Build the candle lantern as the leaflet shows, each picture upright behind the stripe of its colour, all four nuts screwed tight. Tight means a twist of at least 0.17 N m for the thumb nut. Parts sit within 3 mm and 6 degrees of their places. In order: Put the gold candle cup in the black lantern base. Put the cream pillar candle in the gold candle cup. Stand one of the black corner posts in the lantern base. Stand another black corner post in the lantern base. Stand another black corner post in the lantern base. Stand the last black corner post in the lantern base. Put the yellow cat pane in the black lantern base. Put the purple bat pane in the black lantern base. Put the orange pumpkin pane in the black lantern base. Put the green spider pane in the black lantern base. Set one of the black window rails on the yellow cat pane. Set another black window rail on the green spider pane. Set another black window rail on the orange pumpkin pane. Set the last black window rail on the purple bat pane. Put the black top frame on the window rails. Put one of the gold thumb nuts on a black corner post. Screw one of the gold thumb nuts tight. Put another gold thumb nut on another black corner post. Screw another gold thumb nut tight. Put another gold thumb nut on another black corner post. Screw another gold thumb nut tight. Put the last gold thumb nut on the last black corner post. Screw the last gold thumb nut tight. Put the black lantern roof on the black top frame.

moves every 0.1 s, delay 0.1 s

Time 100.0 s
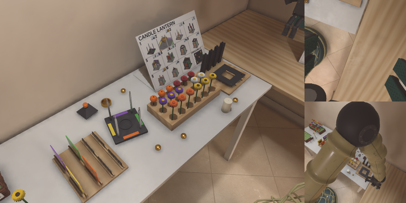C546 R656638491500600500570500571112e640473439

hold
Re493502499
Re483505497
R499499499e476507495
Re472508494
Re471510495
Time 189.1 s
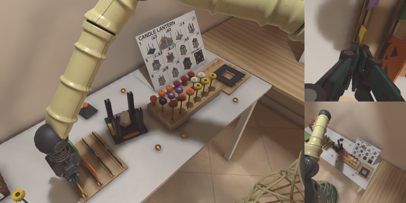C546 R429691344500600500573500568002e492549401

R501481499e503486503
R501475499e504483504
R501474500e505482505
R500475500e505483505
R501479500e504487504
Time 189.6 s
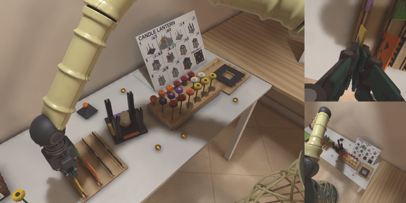C546 R430679344500600500573500568002e495540404

R500487500e503492503
Re501497501
hold
hold
R504491508500501500500
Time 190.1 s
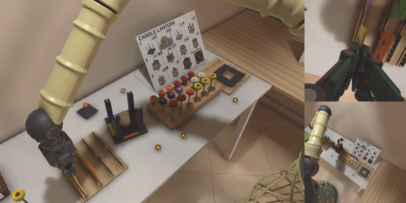C546 R430676344500600500573500568002e495537404

R508480518500502500500
R512471528499503500500
R516469535500505499500
R517472541500505499500e524474533
R517477543500505499500
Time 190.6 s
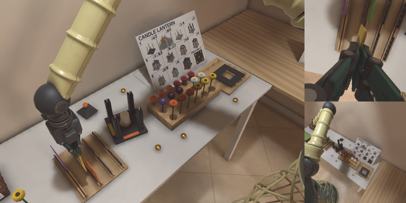C546 R436662360499600500578501563002e505525419

R518482546500506499500
R519486549501507499500
R519489550500506500500e528488534
R518489550500506500500
R518488548501506499500
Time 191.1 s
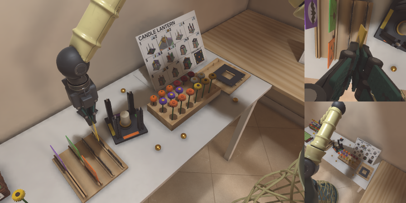C546 R446655386499600499584501554002e520518439

R519489547501506499500
R520493547500507500500
R519497545500506500500e528498527
R513506531501504499500e515501515
R507514516501502499500e503506506
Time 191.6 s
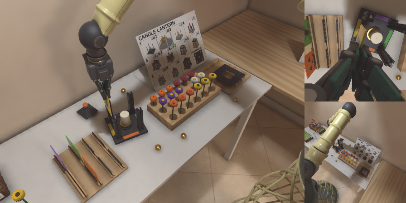C546 R455653410500600499590501544002e535517455

R502513506
R500507501
R501503499
R501502499
hold
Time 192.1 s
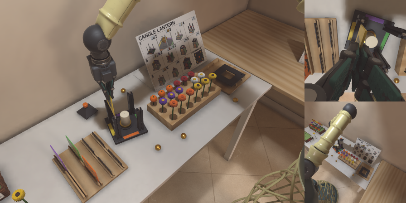C546 R456657412500600500590500544002e534519455

hold
hold
R500499499
hold
hold
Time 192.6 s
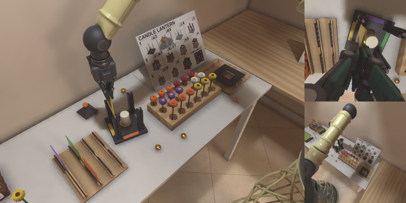C546 R455657412500600500590500544002e534519455

R501501499500501500500
R502503499
R502505499
hold
R500501500
R500500499
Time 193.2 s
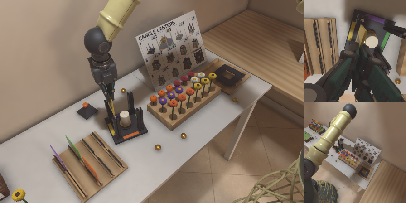C546 R456659412500600500590500543002e533520455

hold
R500501499
R500511499
R501522499
R501530499
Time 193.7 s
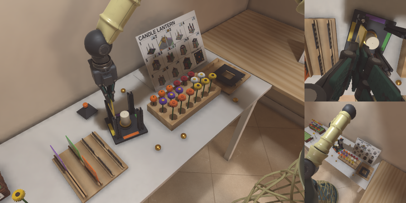C546 R456664412500600500590500543002e531522454

R500534499
R500537499
R500537499e483520491
R500535499e485519492
R500531499
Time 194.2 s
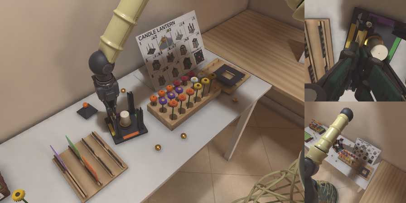C546 R456684412500600500590500543002e522533450

R501521499
R501512499500500501514
R501505499500500500512
hold
R500499500
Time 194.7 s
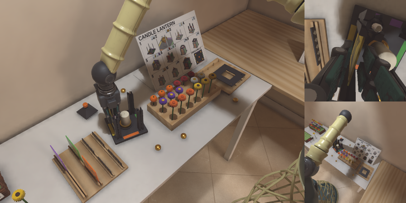C546 R456690411500600500590500543018e520538449

hold
hold
R501500500
hold
hold
R500486500
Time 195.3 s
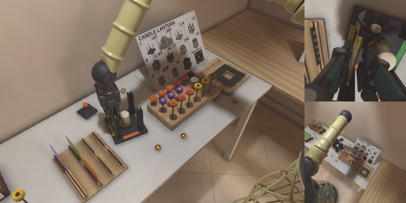C546 R456690412500600500590500543018e520538449

R499472500
R500459499
R499455496500499500518e516474506
R486467486500497500500e501483494
R472484474500495500500
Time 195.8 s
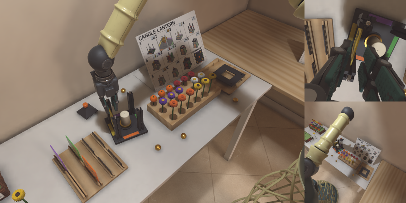C546 R454672409499600500589501545036e526527451

R464497465500494499500
R461504461500493499500
R461506461500493500500
R461506461500493501500
R460507461500493501500e471518463
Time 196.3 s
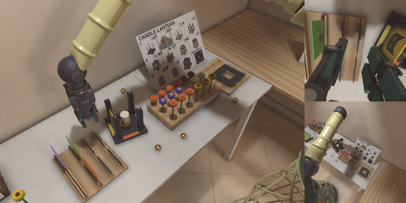C546 R433673389501600500583500556036e510535435

R459508459500492501500
R459508460500492501500
R461507463500493501500
R468505469500494501500
R476503476500496501500
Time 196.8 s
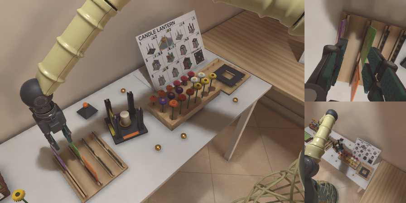C546 R412677369501600500574499567036e497548415

R487501487500498501500
R496499496
hold
hold
hold
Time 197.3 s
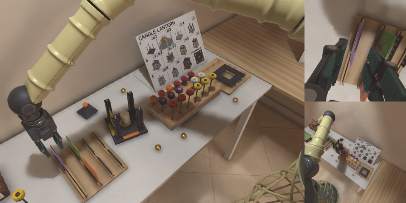C546 R409677366500600500573500568036e496550412

hold
R501515500500500500486
R501529501
R501534500e495521492
R500528500e496517493
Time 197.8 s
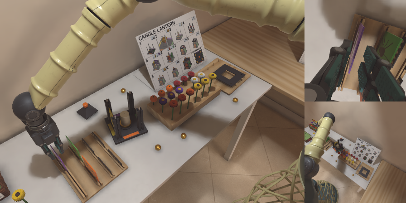C546 R409687366501600500573500568022e494557410

R501516499e499508496
Re499503498
hold
R500499498500500501478
hold
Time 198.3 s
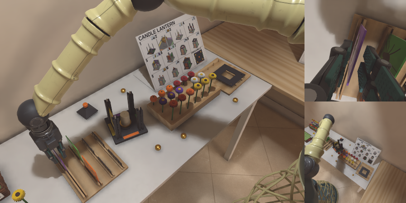C546 R409691366500600500573500568020e494559409

R500500499500500500500
hold
hold
hold
R500490500
R499481501
